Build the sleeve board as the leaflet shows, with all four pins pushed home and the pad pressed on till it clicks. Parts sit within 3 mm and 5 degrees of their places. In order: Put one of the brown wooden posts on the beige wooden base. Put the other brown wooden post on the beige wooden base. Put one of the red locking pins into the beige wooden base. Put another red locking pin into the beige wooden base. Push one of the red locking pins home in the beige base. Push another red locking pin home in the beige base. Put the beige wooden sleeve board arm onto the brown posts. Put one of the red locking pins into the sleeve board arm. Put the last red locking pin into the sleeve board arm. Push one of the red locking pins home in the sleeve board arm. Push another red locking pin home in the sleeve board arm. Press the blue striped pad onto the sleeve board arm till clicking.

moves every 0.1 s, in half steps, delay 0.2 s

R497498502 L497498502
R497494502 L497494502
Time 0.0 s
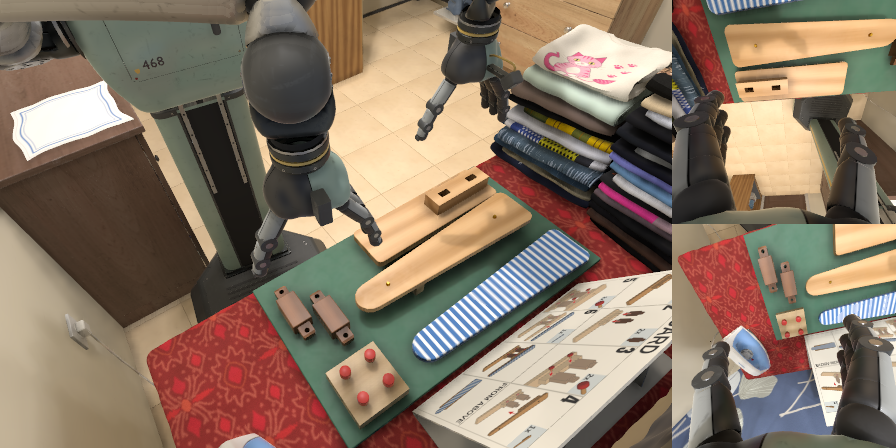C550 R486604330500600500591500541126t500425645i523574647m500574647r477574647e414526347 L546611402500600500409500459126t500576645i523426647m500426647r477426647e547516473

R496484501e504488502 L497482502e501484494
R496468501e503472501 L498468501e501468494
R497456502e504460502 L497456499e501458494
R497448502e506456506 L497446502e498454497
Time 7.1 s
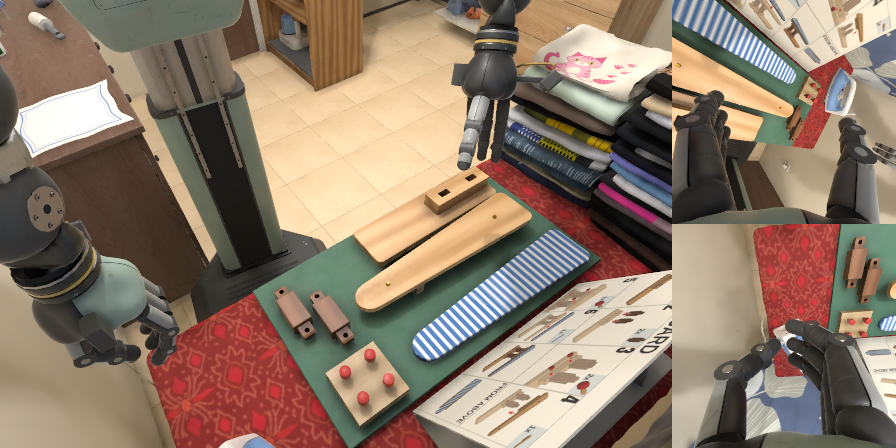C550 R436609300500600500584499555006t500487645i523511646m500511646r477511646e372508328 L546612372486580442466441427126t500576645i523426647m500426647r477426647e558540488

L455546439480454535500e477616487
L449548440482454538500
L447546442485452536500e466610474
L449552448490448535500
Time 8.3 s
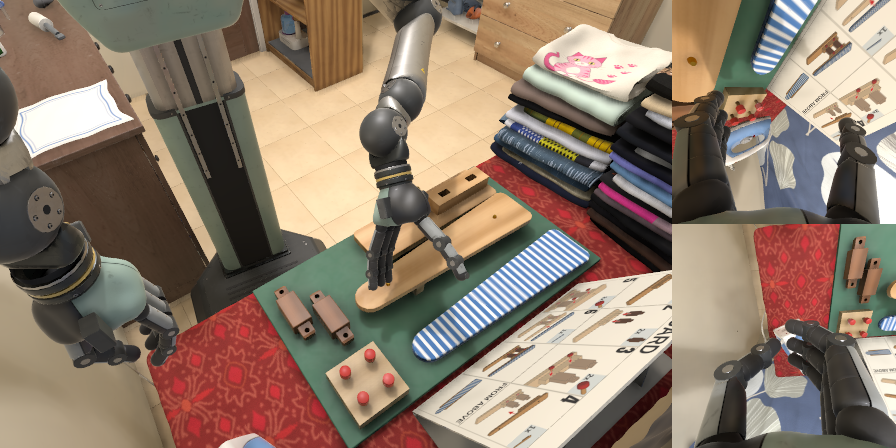C550 R436609300500600500584499555006t500487645i523511646m500511646r477511646e372508328 L520644342523568430584450479126t500576645i523426647m500426647r477426647e530603468

L418524506513450534500
R498498501 L414518511515454531500
L411512514517456529500
L412506515516460528500
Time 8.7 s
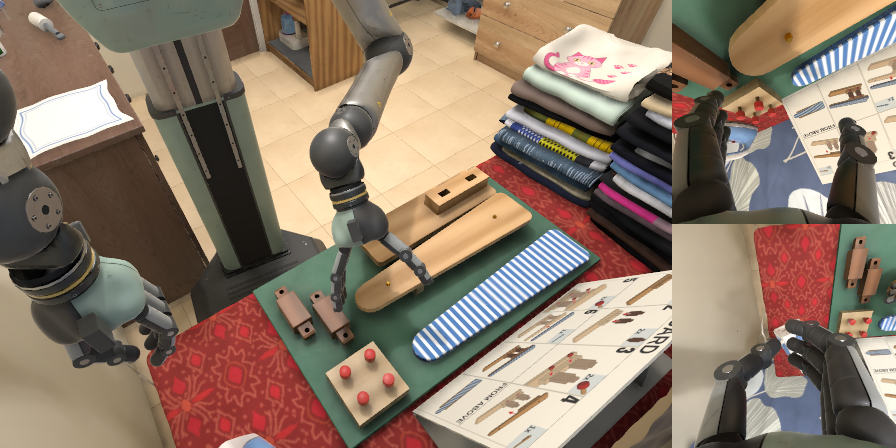C550 R436609300500600500584499555006t500487645i523511646m500511646r477511646e372508328 L504650342528580447596475513126t500576645i523426647m500426647r477426647e515612457

L411502518518466527500
L415496520515472523500
L420492520516474521500
L428490519515478519500
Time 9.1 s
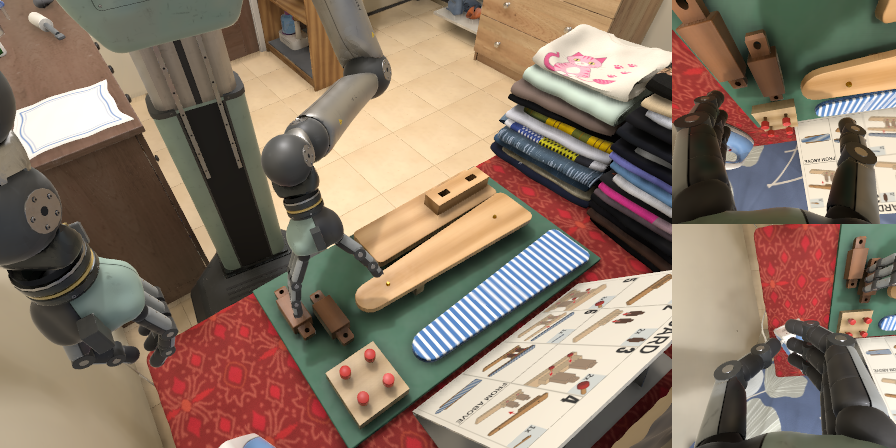C550 R436609300500600500584499555006t500487645i523511646m500511646r477511646e372508328 L485652346522591465592492537126t500576645i523426647m500426647r477426647e503617447

L439490516513482516500e461504470
L449490517511486512500
L460490512508490509500
L469492511507492507500
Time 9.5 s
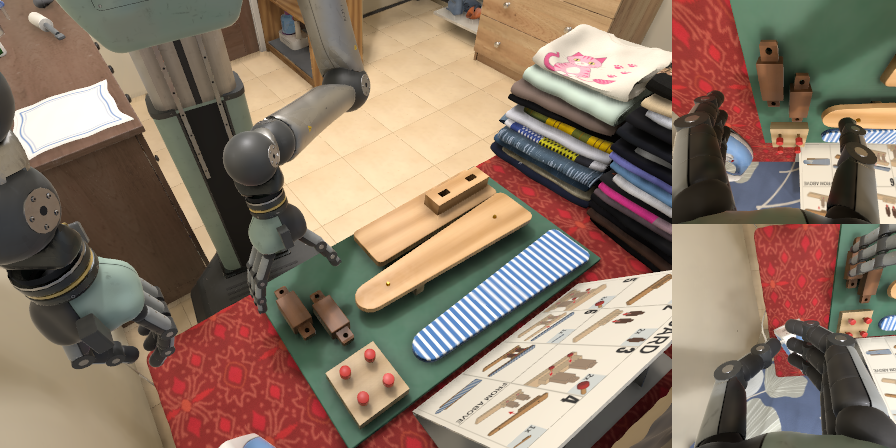C550 R436609300501600500584499555006t500487645i523511646m500511646r477511646e372508328 L470650349515596477586499551126t500576645i523426647m500426647r477426647e495618442

L481494508
L493496504501498502500
L499498503
hold
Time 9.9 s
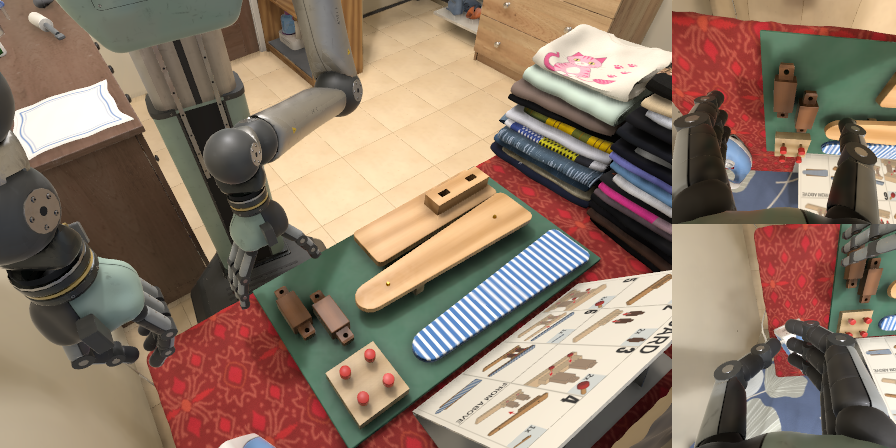C550 R436609300501600500584499555006t500487645i523511646m500511646r477511646e372508328 L464649351512598482584500555126t500576645i523426647m500426647r477426647e493618440

hold
hold
hold
L501498504
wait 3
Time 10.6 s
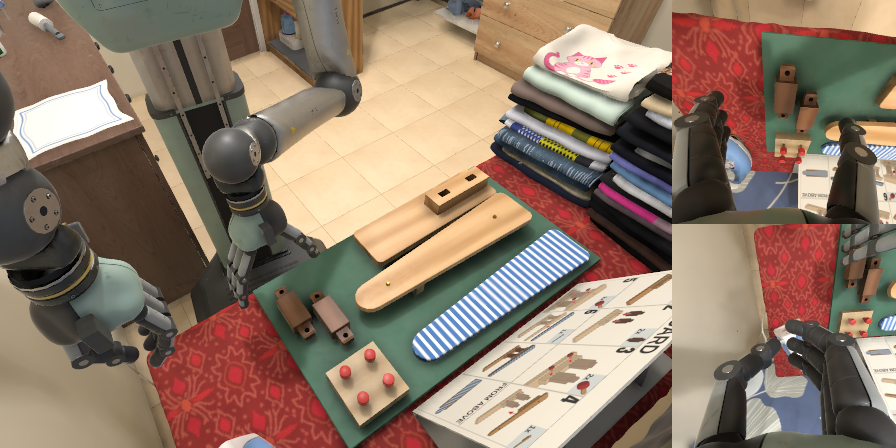C550 R436609300501600500584499555006t500487645i523511646m500511646r477511646e372508328 L464649351512598482583500555126t500576645i523426647m500426647r477426647e493618440

L501502502503500501500t500497500i500503500m500503500r500503500
L501504502504500502500t500494500i500506500m500506500r500506500
L502508499505500504500t500491500i500509500m500509500r500509500
L502512499505500504500t500490500i500510500m500510500r500510500
L502516499508500504500t500490500i500510500m500510500r500510500
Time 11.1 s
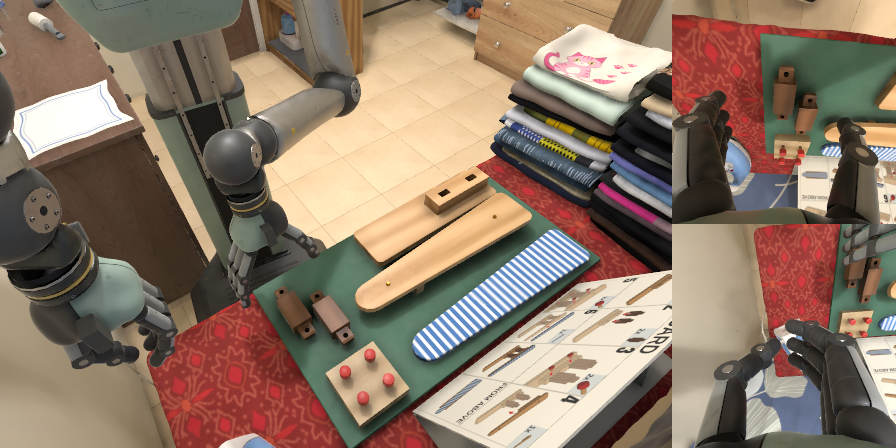C550 R436609300501600500584499555006t500487645i523511646m500511646r477511646e372508328 L464650351510598484583500555123t500571645i523431647m500431647r477431647e491618440

L503520501509500506500t500492500i500510500m500510500r500510500
L502520499509500506500t500494500i500511500m500511500r500511500
L502522499509500506500t500494500i500511500m500511500r500511500
L502520499509500506500t500493500i500511500m500511500r500511500
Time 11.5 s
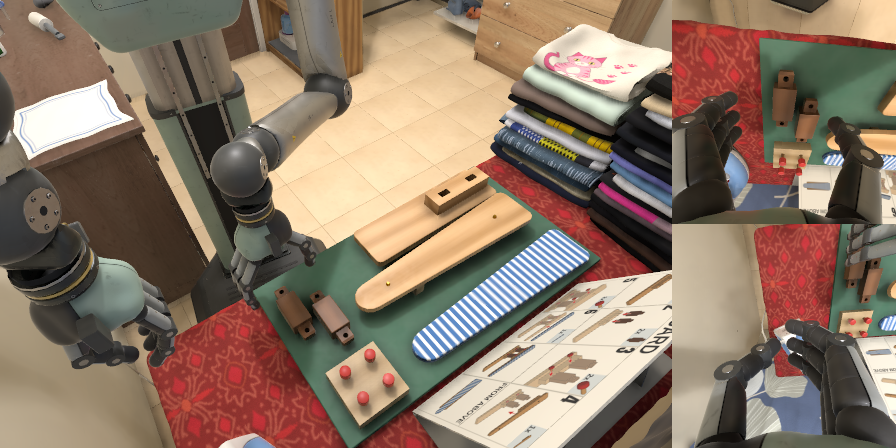C550 R436609300501600500584499555006t500487645i523511646m500511646r477511646e372508328 L464654351506599490583500555099t500561646i523443647m500443647r477443647e485619440

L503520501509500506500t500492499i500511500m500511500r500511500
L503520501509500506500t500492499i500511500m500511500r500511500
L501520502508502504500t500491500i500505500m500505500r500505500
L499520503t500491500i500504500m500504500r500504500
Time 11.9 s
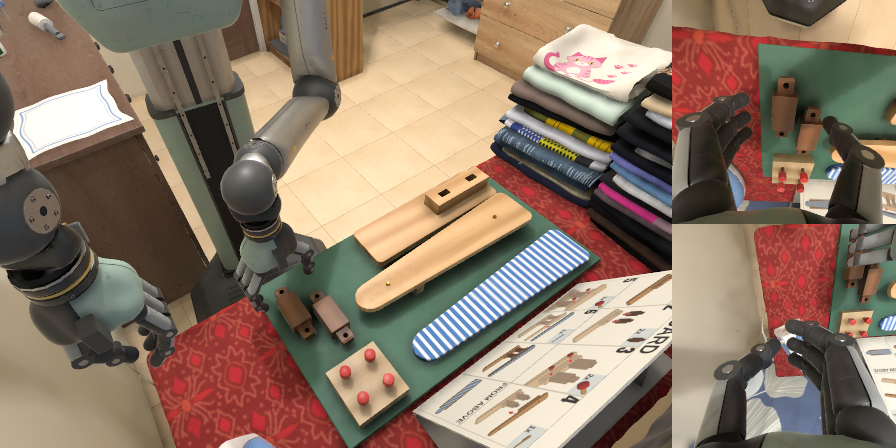C550 R436609300501600500584499555006t500487645i523511646m500511646r477511646e372508328 L465659351501600497583500555078t500553645i523457647m500457647r477457647e480619438

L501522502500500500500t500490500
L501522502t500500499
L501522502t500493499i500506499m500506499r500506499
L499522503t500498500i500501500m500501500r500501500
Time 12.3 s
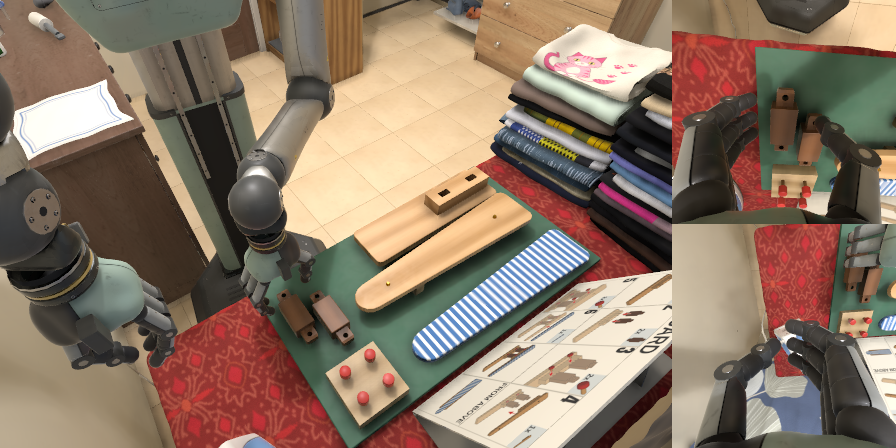C550 R436609300501600500584499555006t500487645i523511646m500511646r477511646e372508328 L465664350500600500584500555064t500544645i523462647m500462647r477462647e478619438

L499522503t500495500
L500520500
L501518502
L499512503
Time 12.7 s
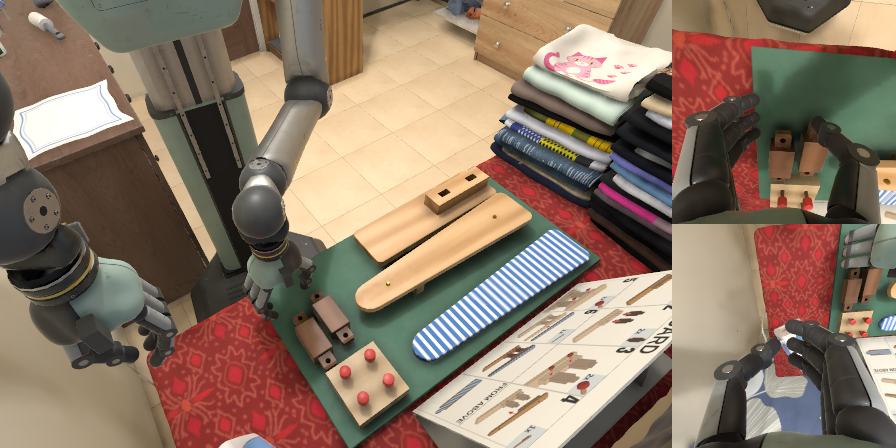C550 R436609300501600500584499555006t500487645i523511646m500511646r477511646e372508328 L465669350500600500584500555059t500540645i523464647m500464647r477464647e477619439

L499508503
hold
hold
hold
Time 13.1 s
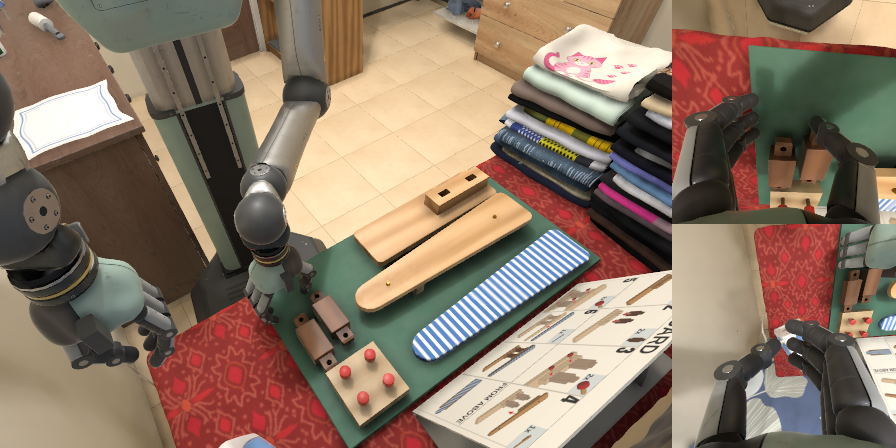C550 R436609300501600500584499555006t500487645i523511646m500511646r477511646e372508328 L465672350500600500584500555058t500539645i523463647m500463647r477463647e476619440

L503498505t500503500i500496500m500496500r500496500
L506500508t500507500i500493500m500493500r500493500
L508500512t500510500i500490500m500490500r500490500
L509500513t500511500i500489500m500489500r500489500
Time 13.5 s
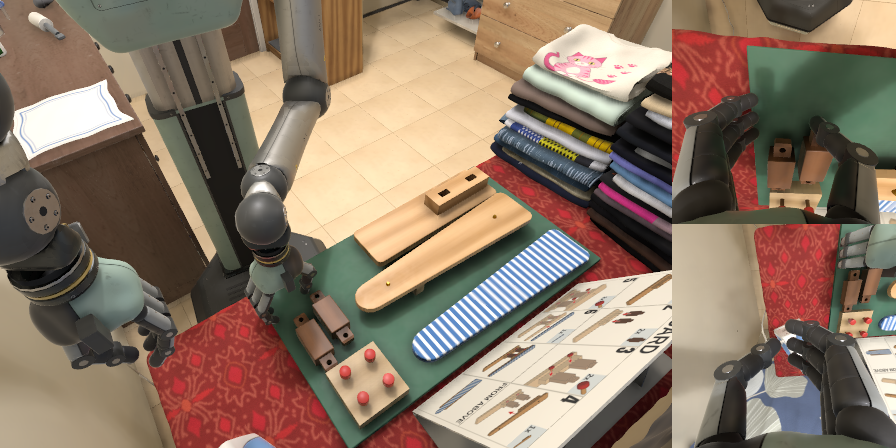C550 R436609300501600500584499555006t500487645i523511646m500511646r477511646e372508328 L465672351500600500584500555063t500541645i523460647m500460647r477460647e477620440

L512500514t500512500i500488500m500488500r500488500
L514500514t500512500i500488500m500488500r500488500
L516500513t500513500i500488499m500488499r500488499
L515500512t500510500i500489499m500489499r500489499
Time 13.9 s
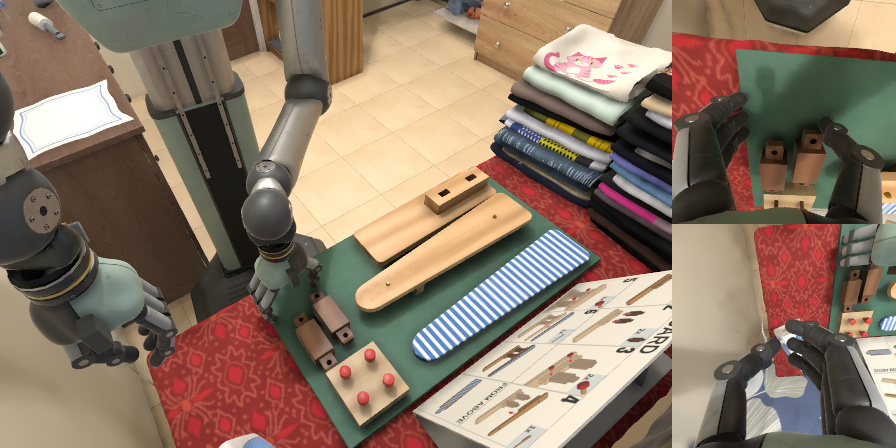C550 R436609300501600500584499555006t500487645i523511646m500511646r477511646e372508328 L468672354500600500584500555090t500554645i523446647m500446647r477446647e478620443

L517500511500498500500t500512500i500489500m500489500r500489500
L520500508t500512500i500489500m500489500r500489500
L520500508t500510500i500490500m500490500r500490500
L517500508t500505501
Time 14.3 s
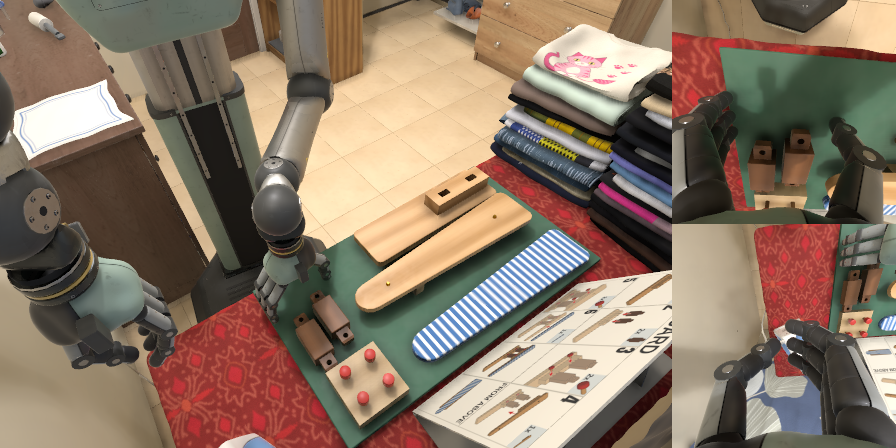C550 R436609300501600500584499555006t500487645i523511646m500511646r477511646e372508328 L471672355500600500583500556118t500568645i523432647m500432647r477432647e478621445

L516500506t500503500
L514500503t500503499
L512502497t500503499
L512502492
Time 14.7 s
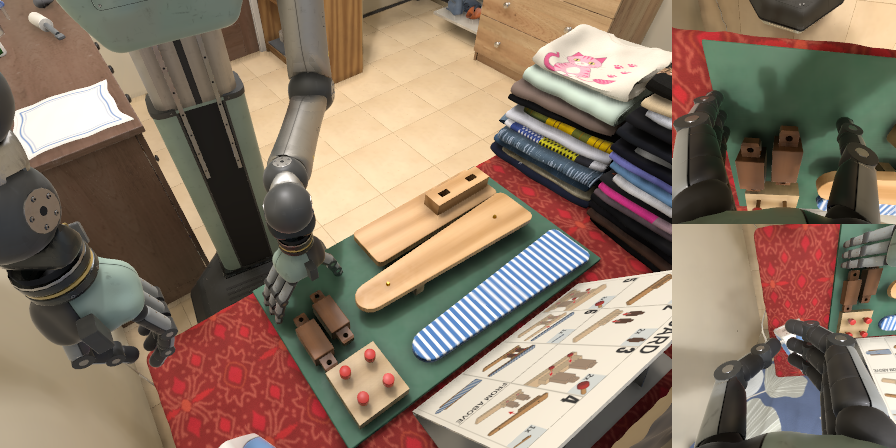C550 R436609300501600500584499555006t500487645i523511646m500511646r477511646e372508328 L475673356500600500583500556126t500573645i523426646m500426646r477426646e479621446

L511500488
L511500488
L508500490
L504500492
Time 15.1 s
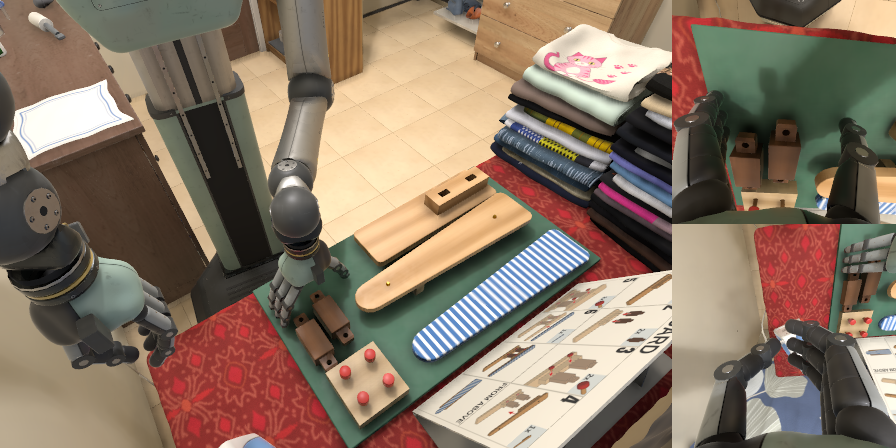C550 R436609300501600500584499555006t500487645i523511646m500511646r477511646e372508328 L477673354500600500583500555126t500576645i523426646m500426646r477426647e479620444

hold
L503498501
hold
hold
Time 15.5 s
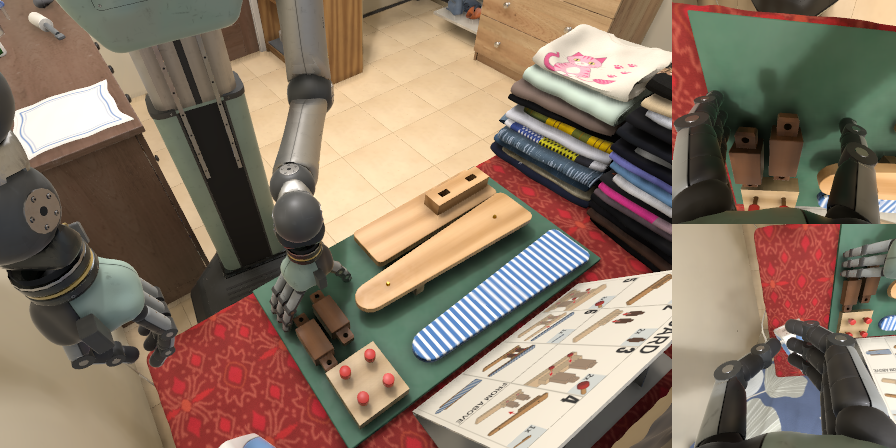C550 R436609300501600500584499555006t500487645i523511646m500511646r477511646e372508328 L478673352500600500583500555126t500576645i523426646m500426646r477426647e478620443

Lt500500498m500500499
Lt500499500m500506502
Lt500481506m500514504
Lt500479507m500514504
Lt500479506m500514503
